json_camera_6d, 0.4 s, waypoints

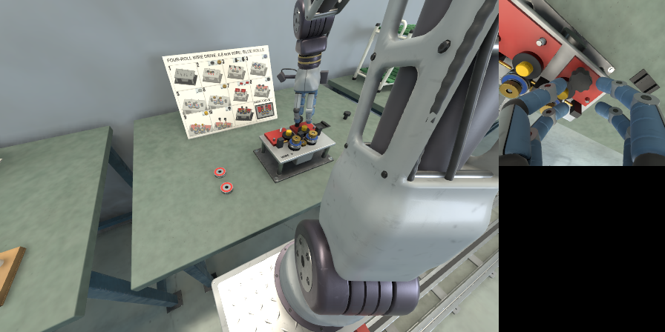R 188 -173 564, 16 70 69, 39 -69 61, 36, tips 19 -26 146, 18 26 147, -18 26 146, -18 -26 147. Base. Head -24 48. Camera 443, 0 -67 -74
{"arm": {"position": [0.188, -0.173, 0.564], "rotation": [-0.909, -0.172, 0.379, 0.386, -0.689, 0.613], "gripper": 0.036, "thumb": [0.019, -0.026, 0.146], "index": [0.018, 0.026, 0.147], "middle": [-0.018, 0.026, 0.146], "ring": [-0.018, -0.026, 0.147]}, "base": [0.000, 0.000, 0.000], "head": [-0.420, 0.836]}

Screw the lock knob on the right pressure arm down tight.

{"arm": {"position": [0.186, -0.184, 0.573], "rotation": [-0.851, 0.482, -0.206, -0.504, -0.644, 0.575], "gripper": 0.036, "thumb": [0.019, -0.027, 0.146], "index": [0.018, 0.026, 0.147], "middle": [-0.018, 0.026, 0.146], "ring": [-0.018, -0.026, 0.146]}, "base": [0.000, 0.000, 0.000], "head": [-0.423, 0.836]}
